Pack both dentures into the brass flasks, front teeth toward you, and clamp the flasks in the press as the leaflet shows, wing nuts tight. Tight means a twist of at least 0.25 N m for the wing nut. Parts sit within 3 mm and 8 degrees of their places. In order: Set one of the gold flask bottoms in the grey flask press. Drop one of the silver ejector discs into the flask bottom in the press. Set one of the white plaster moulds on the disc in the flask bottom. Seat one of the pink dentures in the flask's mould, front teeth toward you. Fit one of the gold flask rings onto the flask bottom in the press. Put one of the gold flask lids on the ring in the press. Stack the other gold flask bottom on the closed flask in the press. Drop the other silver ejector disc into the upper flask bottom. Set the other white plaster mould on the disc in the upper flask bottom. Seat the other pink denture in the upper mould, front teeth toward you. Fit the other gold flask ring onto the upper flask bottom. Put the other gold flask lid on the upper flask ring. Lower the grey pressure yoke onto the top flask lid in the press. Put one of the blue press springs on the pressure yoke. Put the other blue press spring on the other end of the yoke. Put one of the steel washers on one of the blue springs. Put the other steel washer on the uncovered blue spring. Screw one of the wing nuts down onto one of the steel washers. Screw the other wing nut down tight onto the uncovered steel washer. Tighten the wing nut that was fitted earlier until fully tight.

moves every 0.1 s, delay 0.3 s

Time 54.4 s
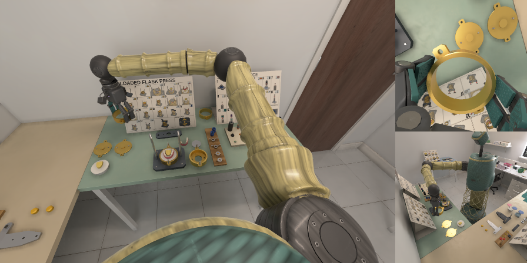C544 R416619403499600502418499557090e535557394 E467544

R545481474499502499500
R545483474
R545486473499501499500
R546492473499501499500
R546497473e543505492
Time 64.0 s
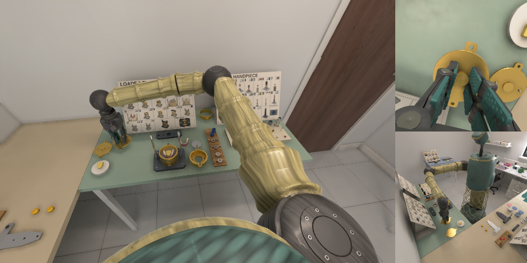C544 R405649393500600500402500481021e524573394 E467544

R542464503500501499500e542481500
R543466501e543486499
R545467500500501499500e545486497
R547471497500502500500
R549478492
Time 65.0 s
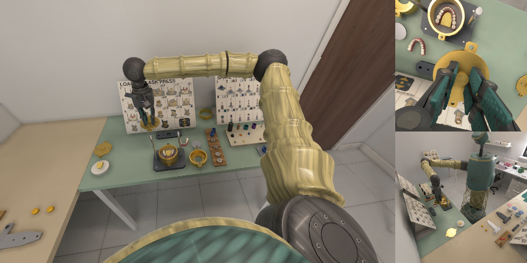C544 R450618393499600501401499484021e571559392 E467544

R516539469499501499500e511515498
R511538473
R506531482
R503522490
R501510496
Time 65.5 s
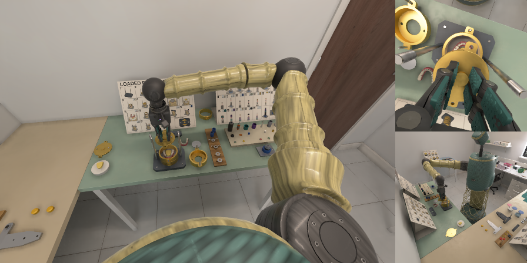C544 R467635376500600500401500486021e586567390 E467544

R500502499
hold
R499498499
hold
hold
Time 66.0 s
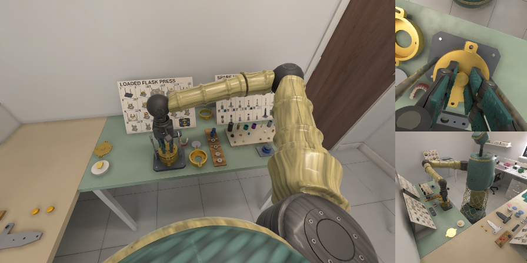C544 R468643372500600500401500486021e586570390 E467544

R499501500
R499504500500500501500
R499506499
R500505499
R500502499
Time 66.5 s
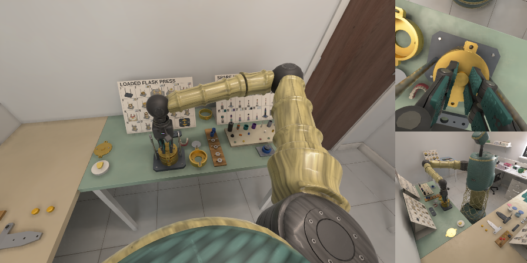C544 R468644372500600500401500486021e585570390 E467544

hold
hold
R500500499500500500514
R500500500500500500508
hold
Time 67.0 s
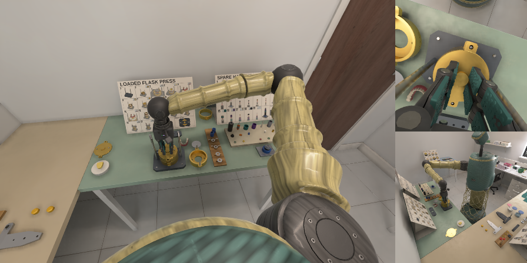C544 R468646372499600500401499486021e585571390 E467544

hold
hold
hold
R500490499
R501478497
R503466491e505488497
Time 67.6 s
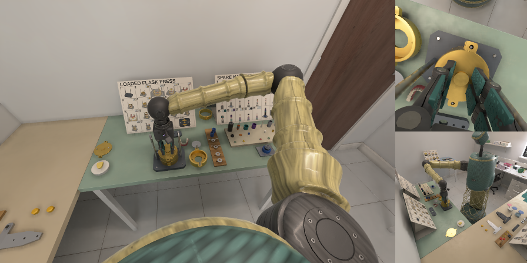C544 R468646372499600500401499486029e586571390 E467544

R507462482e506486496
R513469470e510490496
R518480463
R524493468
R530502479
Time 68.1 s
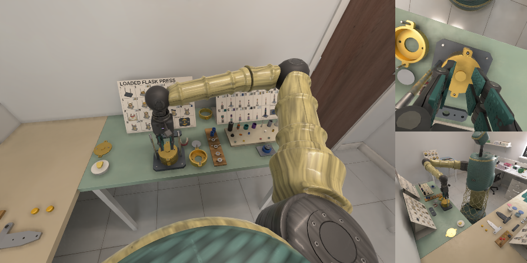C544 R470631367499600500401499486029e588566389 E467544

R536513495
R540521509
R539526521
R537528528e542520477
R533529531e537519478
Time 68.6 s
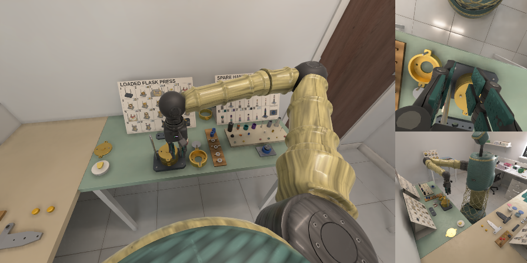C544 R488634357499600500401499486029e606568382 E467544

R528530528
R518527520
R509520509
R503511503
hold
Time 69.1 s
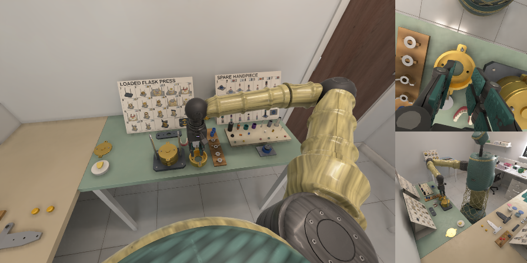C544 R504649371499600499401499486029e623575371 E467544

R499500500
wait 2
R499500499
R498500499
hold
R499500499
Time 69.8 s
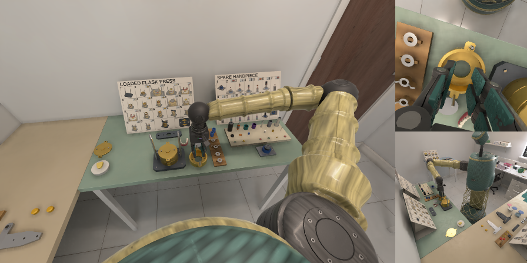C544 R505652372499600500401499486029e624576371 E467544

hold
hold
hold
R500500500500508500540
R500499500500515500540
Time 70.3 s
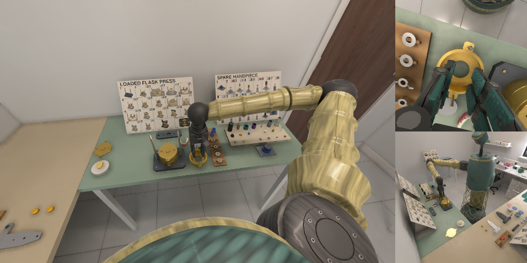C544 R505652372499600500401499486029e623576371 E467544

R500499500500518500540
R500500500500518500540
R500500500500518499532
R500499500500518499500
R499499500500519500500
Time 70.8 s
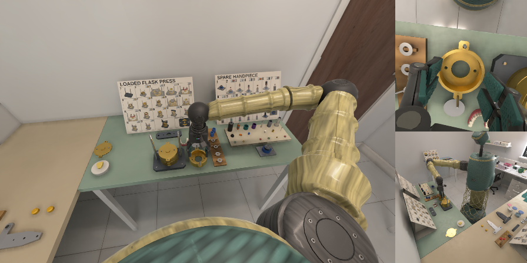C544 R505652372499600500400499507075e624576371 E467544

R500500500501519500500
R500500500501518500500e500505500
R499499499500517500500
R500500499500518500500
R500500500500517500500
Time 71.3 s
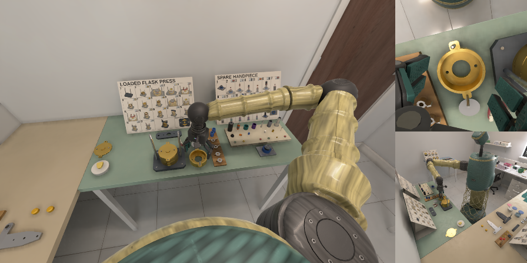C544 R505652372500600501409500541101e623576371 E467544

R500499500500510500500
hold
hold
R499508500500500500500
R499517500
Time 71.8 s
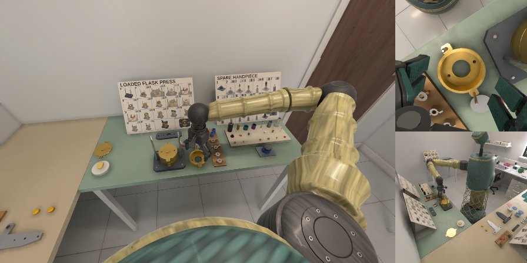C544 R505653372500600500422500563101e624578371 E467544

R500523499
R500525499
R500521499
R500514499
R500507500
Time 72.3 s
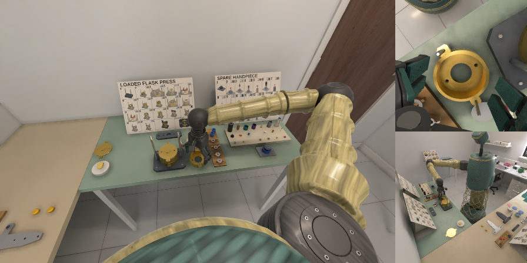C544 R505660372500600500422500563101e623579372 E467544

hold
R499500500
R499500499500500500460
R500500499500500500460
R500500500500500500460
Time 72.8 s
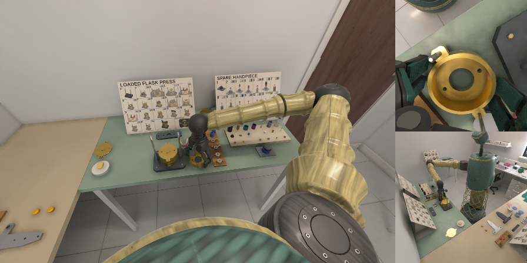C544 R505666372500600500422500563101e622581373 E467544

R500500500500500500460
R500498500500500500490
R500490500500500500490
R500480500500500500490
R499471499
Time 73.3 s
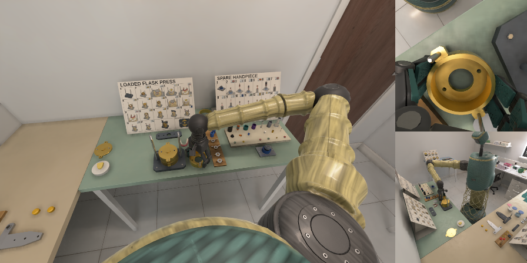C544 R505666372500600500422500563090e622581373 E467544

R499469499e504495497
R499479499
hold
hold
hold
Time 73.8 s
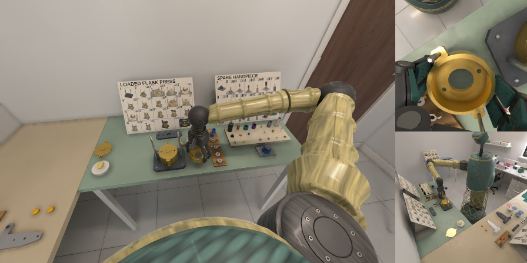C544 R505655372499600500422499563090e623578371 E467544

R500487500
R500476501
R500462501
R500453501
R497447502500500499500
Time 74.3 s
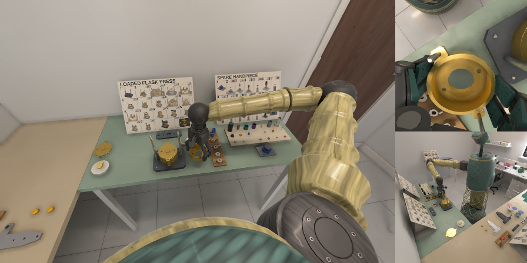C544 R505651372499600500422499563090e624577371 E467544

R492446502
R487447501e488485508
R481449500
R473455500
R463462499
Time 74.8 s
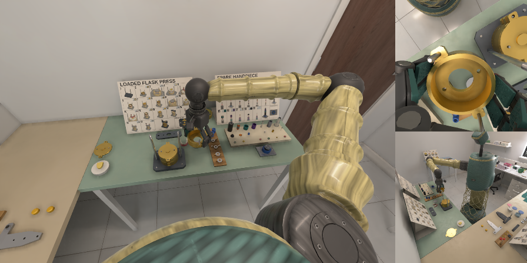C544 R503623373500600500422500563090e622568371 E467544

R455474497
R450484497e451484523
R451496497e450490521
R456507497e456497518
R469520497
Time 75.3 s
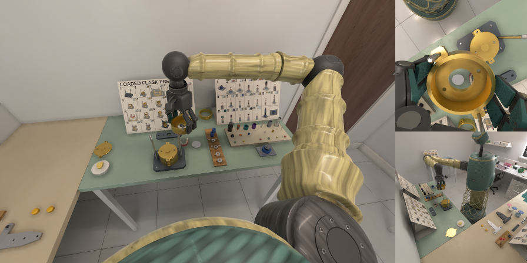C544 R485607373500600500422501563090e607559380 E467544

R481531498
R492542499
R498548499
R500549499e500523503
R501546499
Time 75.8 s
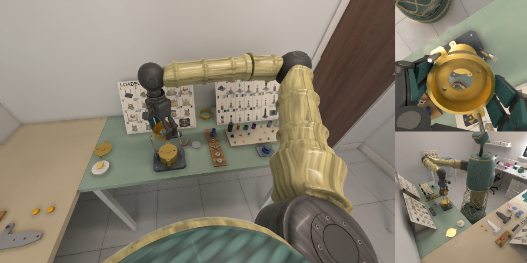C544 R468618372501600500422501563090e586559388 E467544

R501536499
R502523499
R502510499
hold
R500498499
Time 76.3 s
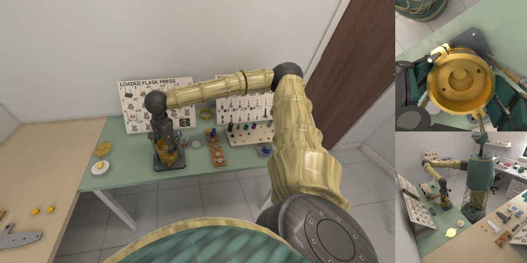C544 R467641372500600500422500563090e585569390 E467544

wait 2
R500500499
R500503499
R500506499
R500506499
hold
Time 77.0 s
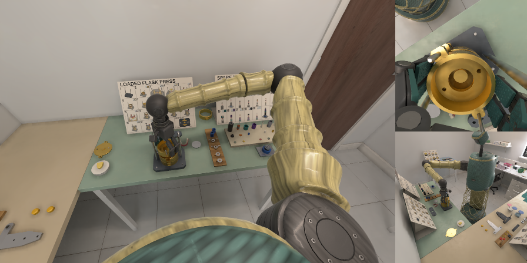C544 R468644372500600500422500563090e585570390 E467544

R500499500
hold
R500498500500500500500
R499500499500500500514
R500500499500500500509
R500500500
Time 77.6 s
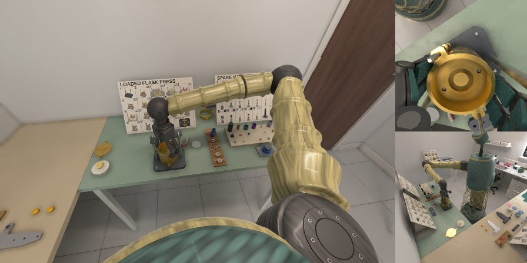C544 R468646372500600500422500563090e585571390 E467544

R500500500
hold
hold
R500490499
R500478500
